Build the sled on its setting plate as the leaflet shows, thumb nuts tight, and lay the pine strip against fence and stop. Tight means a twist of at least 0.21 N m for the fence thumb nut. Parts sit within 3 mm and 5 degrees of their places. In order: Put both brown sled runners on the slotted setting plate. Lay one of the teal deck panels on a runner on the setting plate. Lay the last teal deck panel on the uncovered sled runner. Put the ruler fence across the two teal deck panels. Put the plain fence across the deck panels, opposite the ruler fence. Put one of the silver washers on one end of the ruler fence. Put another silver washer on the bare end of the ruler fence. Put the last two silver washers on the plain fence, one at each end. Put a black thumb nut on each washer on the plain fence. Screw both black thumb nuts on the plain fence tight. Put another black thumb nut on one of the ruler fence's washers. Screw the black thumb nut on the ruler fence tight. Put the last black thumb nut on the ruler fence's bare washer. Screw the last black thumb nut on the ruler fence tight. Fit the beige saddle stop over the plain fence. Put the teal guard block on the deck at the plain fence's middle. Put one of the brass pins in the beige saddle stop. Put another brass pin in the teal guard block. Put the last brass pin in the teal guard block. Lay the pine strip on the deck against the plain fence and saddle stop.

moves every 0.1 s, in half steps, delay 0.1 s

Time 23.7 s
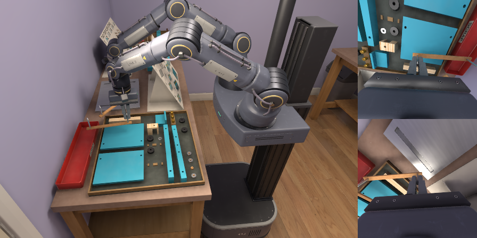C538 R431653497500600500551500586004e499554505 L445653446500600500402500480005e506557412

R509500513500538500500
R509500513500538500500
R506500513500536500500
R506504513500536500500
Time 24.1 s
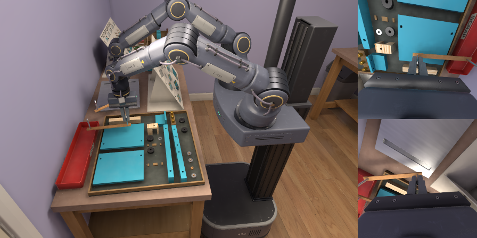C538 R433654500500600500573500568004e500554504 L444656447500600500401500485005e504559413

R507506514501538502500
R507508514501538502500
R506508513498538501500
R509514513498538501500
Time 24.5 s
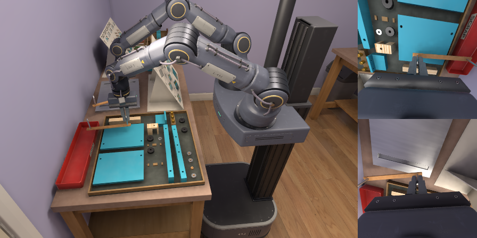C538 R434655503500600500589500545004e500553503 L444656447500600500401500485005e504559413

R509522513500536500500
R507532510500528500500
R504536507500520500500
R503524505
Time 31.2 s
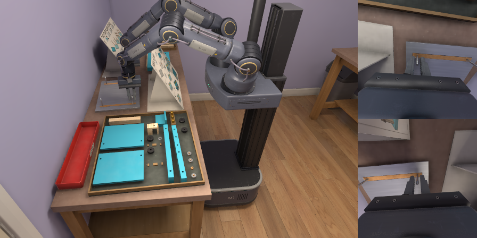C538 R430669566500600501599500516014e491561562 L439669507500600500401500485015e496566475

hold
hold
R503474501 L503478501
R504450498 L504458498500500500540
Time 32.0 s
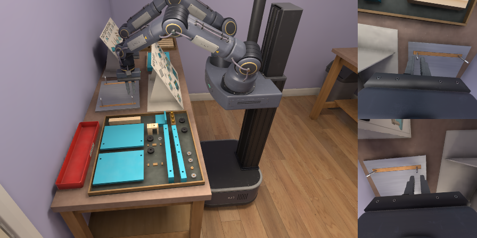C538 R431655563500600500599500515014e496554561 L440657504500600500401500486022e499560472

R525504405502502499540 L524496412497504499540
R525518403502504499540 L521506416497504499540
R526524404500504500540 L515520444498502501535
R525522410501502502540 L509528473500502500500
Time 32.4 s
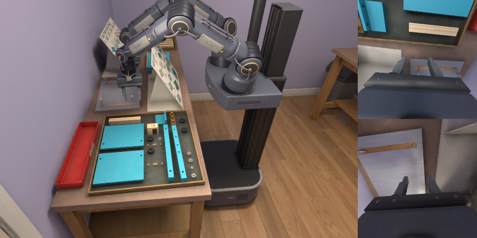C538 R436657543501600502599499513054e500553551 L445658486501600498401500488064e504555462

R522518427501502502535 L505520493
R517514445
R509506473
hold
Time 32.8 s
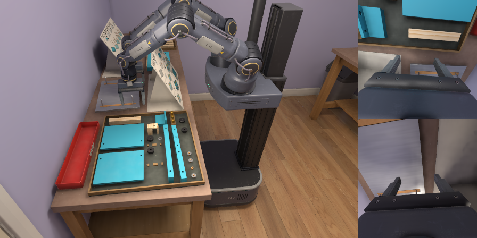C538 R440661528500600502599500512090e503556541 L445661484501600499401501489090e503556460

R503498501
hold
hold
R501498502 B500505500
B500513500
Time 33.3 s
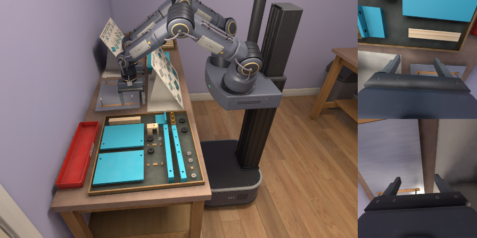C538 R440661528500600502599500512090e503556540 L445661484501600498401501489090e503556460

B500523500
B500531501
B500540501
B500548501
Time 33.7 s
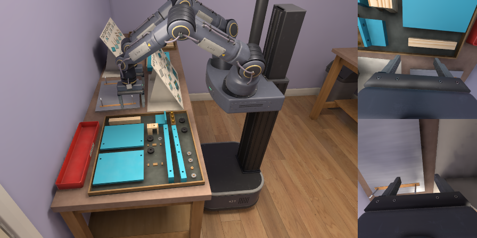C538 R441661519500600502599500512090e504556532 L446661476501600498401501489090e504556451

B500554500
B500559501
B500563501
B500567501
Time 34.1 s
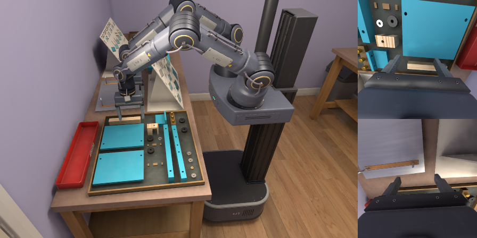C538 R443661496500600502599500512090e506556508 L448661452501600498401501489090e507556428

B500568501
B500570501
B500567501
B500565501
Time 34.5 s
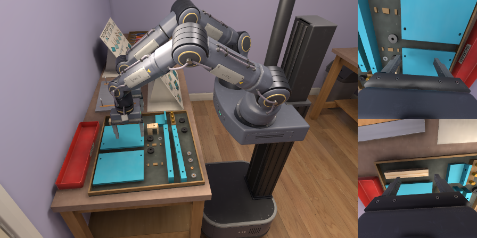C538 R445661465500600502599500512090e508556478 L451661422501600499401501488090e510556398

B500562501
B500559501
B500554501
B500544501
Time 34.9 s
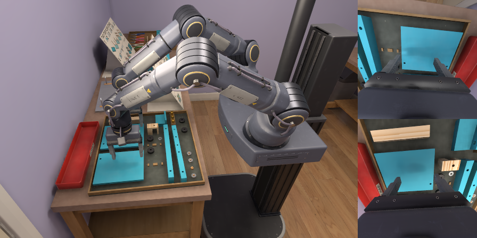C538 R448661438500600502599500513090e511556451 L454661394501600499401501488090e512556370

B500538501
B500529500
B501520500
B501511500
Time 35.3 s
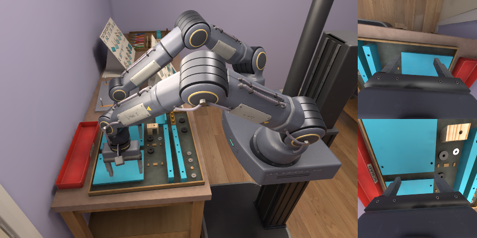C538 R450661421500600502599500513090e512556434 L456661377501600499401501488090e514556354

hold
hold
hold
hold
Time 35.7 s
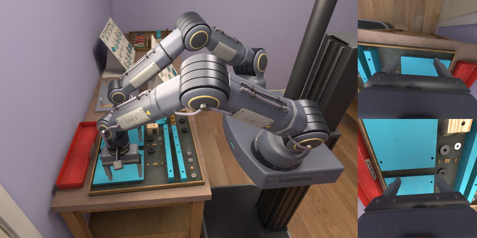C538 R450661418500600502599500513090e513556431 L456661375501600499401501488090e514556351

hold
hold
hold
R502520504 L499520503498500501500
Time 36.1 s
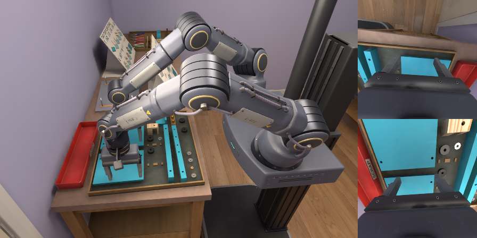C538 R450661418500600502599500513090e513556431 L456661374501600499401501488090e514556351

R500542504500502500500 L495540503498502501500
R499550503 L495546503
R501540502498502501500 L498538501
R504532503 L503532501
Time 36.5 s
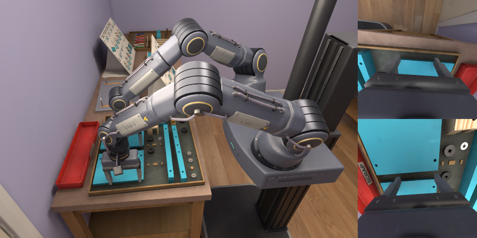C538 R449669418500600502599500512090e510561431 L454669375501600498401500489090e511560352

R503522501 L503524501
R503512496 L502512504
R503504492 L502502508
R504498489 L502498513
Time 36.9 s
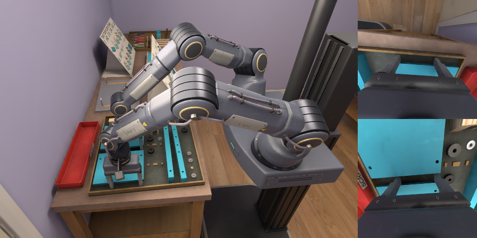C538 R450674418500600502599500511090e509564430 L454674375501600498401500489090e509564353

R504498489 L501498515
R504498489
hold
hold
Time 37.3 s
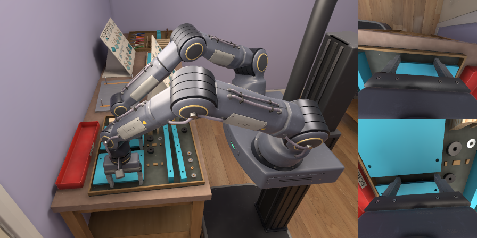C538 R450674417500600503599500511090e509565429 L454673376501600497401500489090e509564354

R502482490 L501482515
R500464491 L499466516
R495450494 L495452521
R490446498498498501500 L488446526503498501500
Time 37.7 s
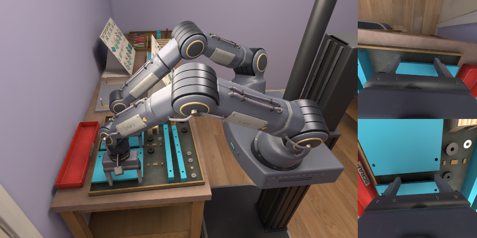C538 R449669418500600503599500512090e510563430 L454669376501600496401500489090e510562354

R477448507 L478446531
R468456511496498500500 L468454538503498501500
R458468519496496500500 L458466545504498500500
R450476525 L453478550505496502500
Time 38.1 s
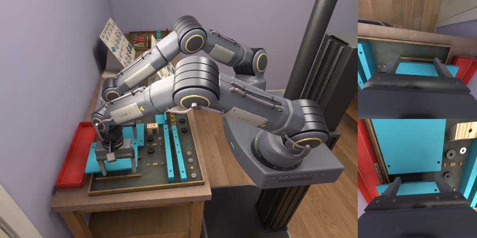C538 R443660422499600503599500513090e510560433 L448660380501600495401500487090e511560357

R448488526497496499500 L451488553505496502500
R450494525497496499500 L452492553503496501500
R460498518496496500500 L461496544503496501500
R471496510 L473496536
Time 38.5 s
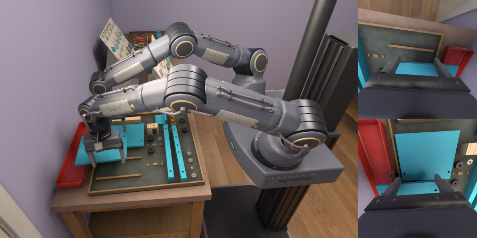C538 R431658429500600504599500516090e503566439 L438658388501600496401501484090e506568364

R488496499 L487496524
hold
hold
hold
B500496500
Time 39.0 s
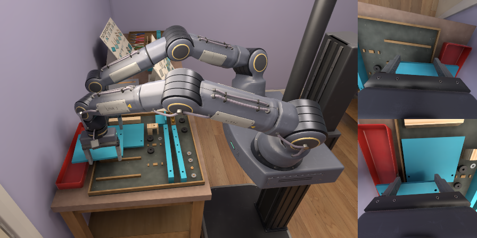C538 R428658431500600503599500517090e501569441 L435658390501600496401501483090e504572368

B500489500
B500482500
B500474500
B500466500
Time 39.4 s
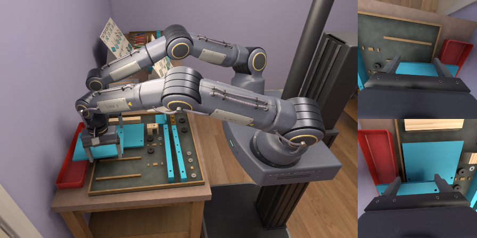C538 R428658435500600503599500517090e500569446 L435658394501600496401501483090e504572372

B500459500
B499453499
B499448499
B500442500
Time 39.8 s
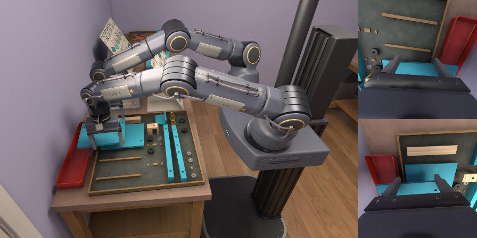C538 R426658452500600503599500516090e499569463 L433658411501600496401501484090e502572389

B500438500
B500435500
B499432499
B499431499
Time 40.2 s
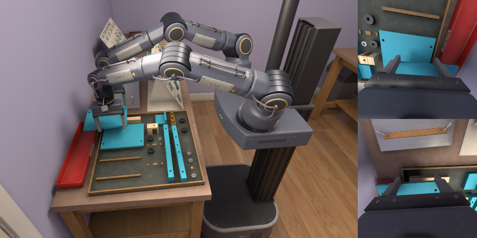C538 R424658479500600503599500517090e496569489 L431658437501600496401501484090e500572416

B499429500
B500427500
B500429499
B500432499
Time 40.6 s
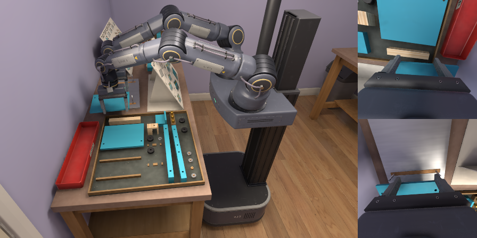C538 R421658510500600503599500516090e493569520 L428658469501600496401501484090e497572446

B499434500
B499435500
B499439499
B500444499
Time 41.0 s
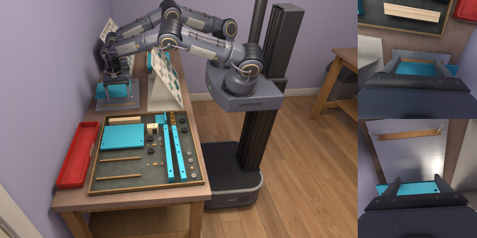C538 R419658539500600503599500516090e491569549 L425658498501600496401501484090e494572475

B500449500
B500456500
B500462500
B500470500
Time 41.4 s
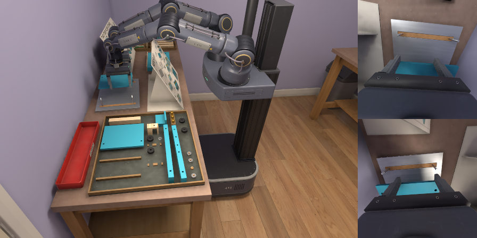C538 R416658562500600503599500516090e489569572 L423658521501600496401501484090e492572498

B500476500
B500485499
B500492500
hold
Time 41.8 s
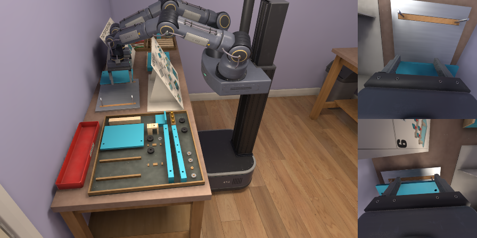C538 R415658573500600503599500516090e488569582 L422658531501600496401501484090e491572509

hold
hold
hold
R504498489 L501496515
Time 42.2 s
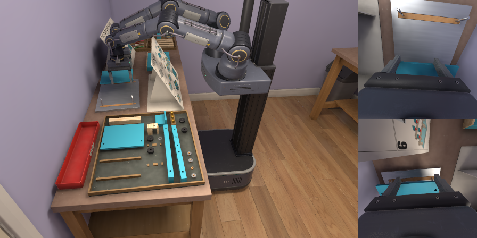C538 R415658573500600503599500516090e488569583 L422658531501600496401501484090e491572509

R506504490 L504502516504500503500
R507512492496500502500 L504510518
R506514490 L504512516502500504500
R506514490 L503512514
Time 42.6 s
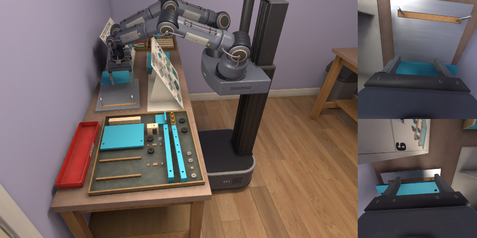C538 R416660574499600503599500516090e488569583 L422660532501600496401500484090e491572509

R505512488496500500500 L503510514
R505510488 L502508513
L502504513
hold
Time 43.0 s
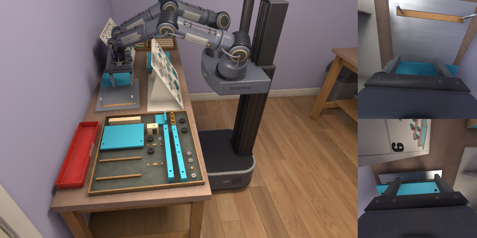C538 R416663574499600503599501516090e487571583 L423663532500600495401499484090e491573510

hold
R505512487 L502510513
R505526487 L502524513
R505534487 L502532513
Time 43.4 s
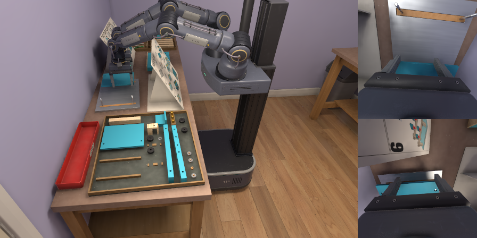C538 R416664574499600503599501516090e487571583 L423664532500600495401499484090e490574510

R505532487 L501532511
R505530487 L502530513
R505524487 L502524513
R505518487 L502518513
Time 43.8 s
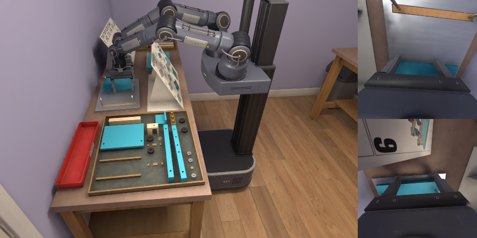C538 R416672574499600503599501516090e486576582 L423672532500600495401499484090e489578510

R505512487 L502512513
L500504513
hold
hold
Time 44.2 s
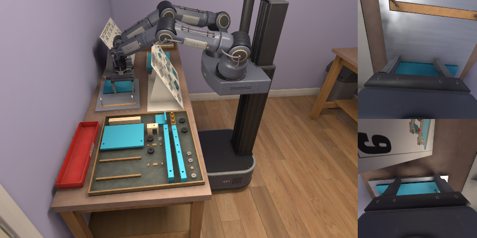C538 R416675574499600503599501516090e485578582 L423675532500600495401499484090e489580511

R505500491 L502498508
R504500496 L503498505
R503498501 L503498501
R502498504 L503498496
R503498505
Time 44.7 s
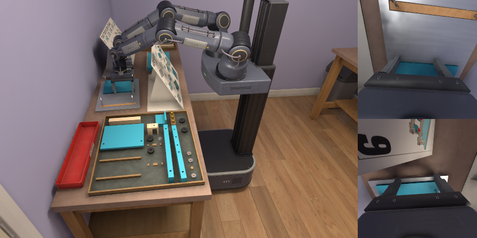C538 R416675574499600502599501516090e485578583 L423675532500600496401499484090e489580510

L503496496
hold
hold
hold
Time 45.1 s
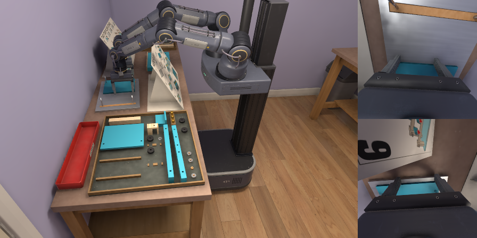C538 R416675574499600501599501516090e485578583 L423675531500600497401499484090e489580509

hold
R501498502
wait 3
R503478501 L504476500
R504454500 L511452495
R506436499 L526438485500502500500
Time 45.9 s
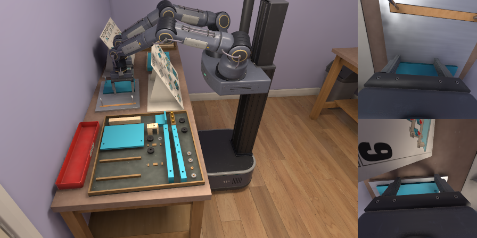C538 R416674574499600501599501516090e485577583 L423673531500600497401499484090e489578509

R513434494 L542442472502504499500
R531446482500502500500 L558460460
R552462470 L569480450501504497500
R569484459501504497500 L565492455
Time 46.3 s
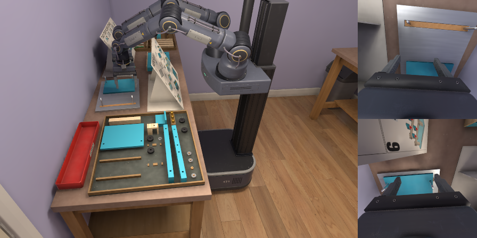C538 R419661573499600501599501515090e489566583 L431662526499600497401499486090e495564502

R574504455501504497500 L548496467
R564512462502504499500 L527498482500502500500
R546508475
R523504488
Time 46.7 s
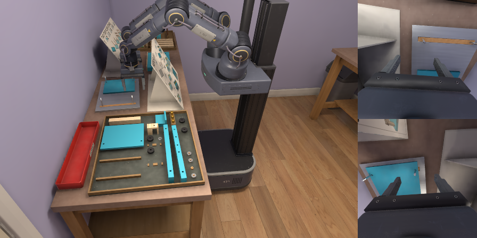C538 R433660564500600502599500513090e497557576 L441661518500600498401500488090e500556495

hold
R503500501
hold
hold
B500505500
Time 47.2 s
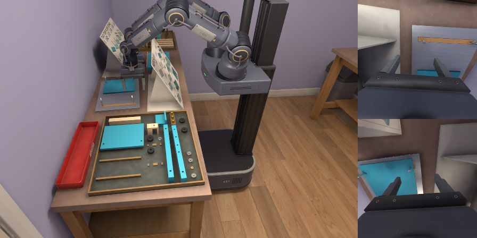C538 R436661562500600502599500512090e499556575 L441661518500600498401500488090e500556495

B500514500
B500524500
R502498495500500500500 B500533500
R503498496 B500542499
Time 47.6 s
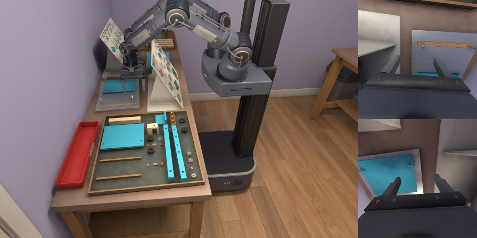C538 R436661557500600502599500512090e499556569 L442661513500600497401500488090e501556489

B501549499
B501556500
B500562500
B500565500
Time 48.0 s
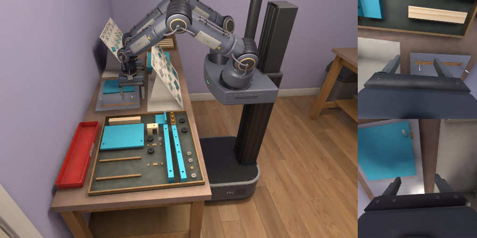C538 R438661537500600502599500512090e501556549 L443661493500600497401500488090e502556469

B501568500
B501569500
B500568499
B500565499
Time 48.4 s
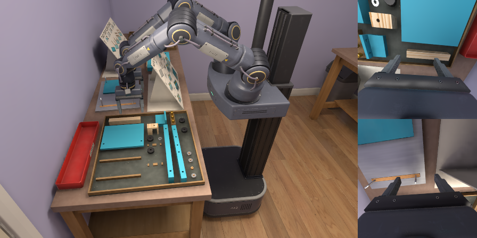C538 R441661507500600502599500512090e503556520 L446661464500600498401500488090e505556440

B501564500
B501559500
B500552500
B500544500
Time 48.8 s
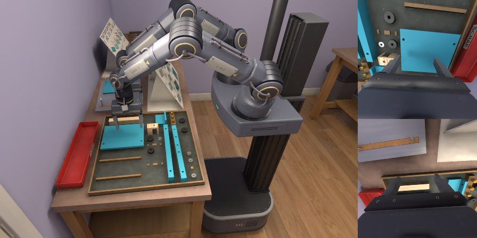C538 R443661480500600502599500512090e506556493 L448661436500600498401500488090e507556413

B500537500
B500529500
B500519500
B500508500
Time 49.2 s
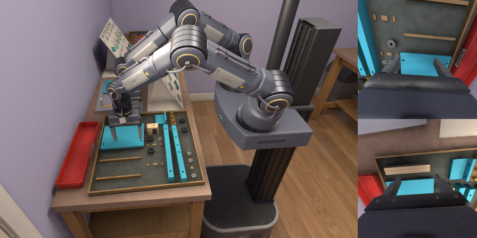C538 R444661464500600502599500512090e507556476 L450661420500600498401500488090e508556396

hold
hold
hold
hold
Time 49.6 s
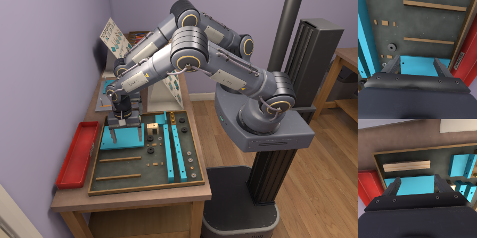C538 R445661462500600502599500512090e507556474 L450661419500600498401500488090e509556394

R502520499 L502520499
R500542500 L500542500
R498548501 L500548500
R500538500 L500538500
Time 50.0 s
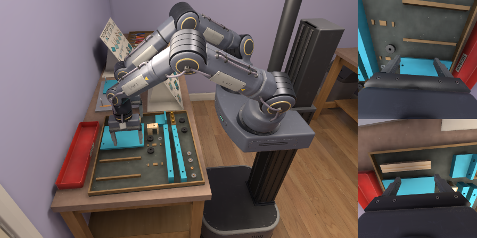C538 R445666462500600502599500512090e506559474 L450666418500600498401500488090e507559395

R503530501 L502530499
R504524500 L501522502
R503512496 L500512504
R503502492 L502502508
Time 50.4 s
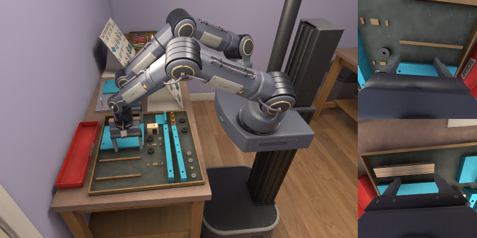C538 R444673462500600502599500512090e504564473 L450673418500600498401500488090e505563395

R504498489 L502498513
R503498487 L501498515
hold
R503498487
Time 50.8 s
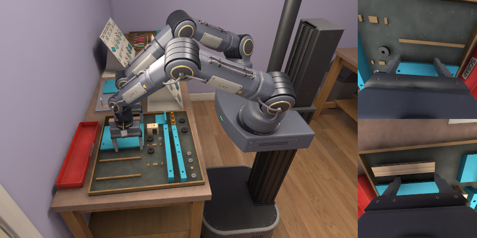C538 R444673461500600503599500512090e504565472 L449673419500600497401500488090e504564397

hold
hold
R504480489 L498482514
R500462491 L497462517
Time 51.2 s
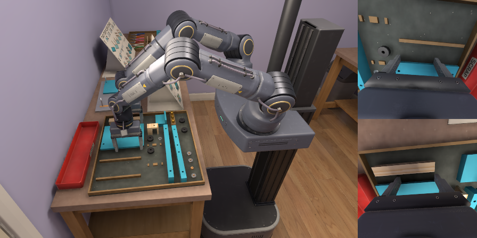C538 R444673461500600503599500512090e504565472 L449673419501600496401500488090e504564397

R493446495 L492446520
R487444500 L486444525
R472446507496498500500 L472446534503498501500
R461456515496496500500 L463456543504496500500
